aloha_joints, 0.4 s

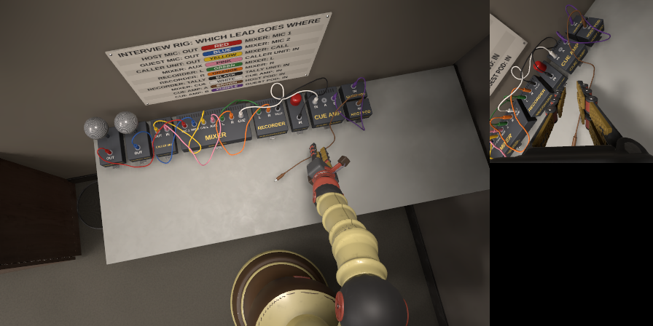R joints 0 3 40 110 0 -16 -142, 643 6 133, 68 1 -73, -44 -80 -42, 24. Torso joints 199. Base. Camera 327 219 1294, 21 3 -98, 11 -99 -1
[-0.008, 0.053, 0.704, 1.913, -0.004, -0.278, -2.480, 0.19, 0.199, 0.000, 0.000, 0.000]

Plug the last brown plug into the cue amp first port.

[-0.069, 0.091, 0.569, 1.941, -0.124, -0.020, -2.289, 0.19, 0.199, 0.000, 0.000, 0.000]
